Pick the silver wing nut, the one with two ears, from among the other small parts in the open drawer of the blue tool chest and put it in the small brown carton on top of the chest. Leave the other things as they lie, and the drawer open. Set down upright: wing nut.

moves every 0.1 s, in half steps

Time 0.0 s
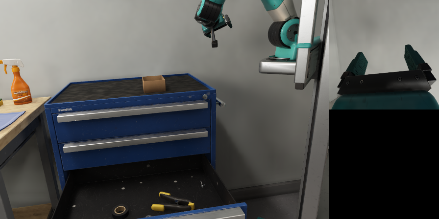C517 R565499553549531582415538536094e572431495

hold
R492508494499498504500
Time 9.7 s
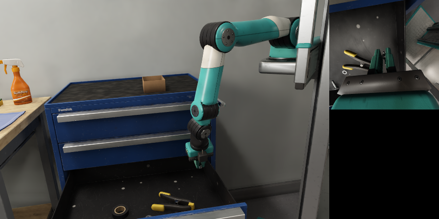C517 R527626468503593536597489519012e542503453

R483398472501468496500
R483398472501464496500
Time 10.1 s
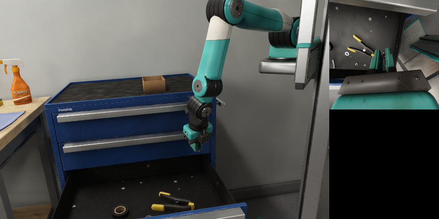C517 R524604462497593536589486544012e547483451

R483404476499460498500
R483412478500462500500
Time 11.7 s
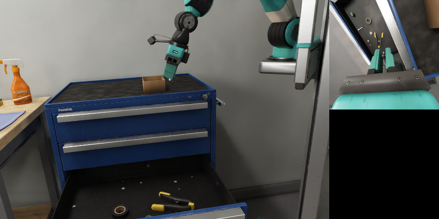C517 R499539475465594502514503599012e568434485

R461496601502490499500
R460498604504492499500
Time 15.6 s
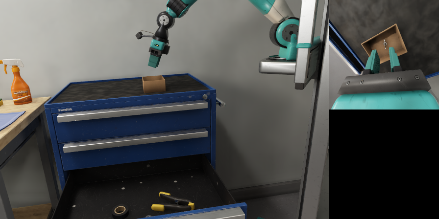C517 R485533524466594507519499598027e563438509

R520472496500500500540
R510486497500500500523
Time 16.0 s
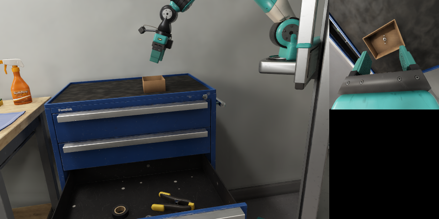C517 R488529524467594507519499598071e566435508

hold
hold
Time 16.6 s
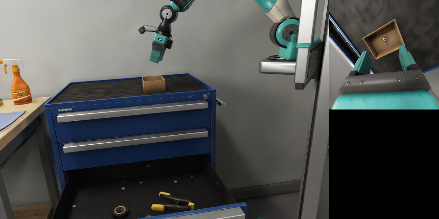C517 R488529524467594507519499598071e566435508

done
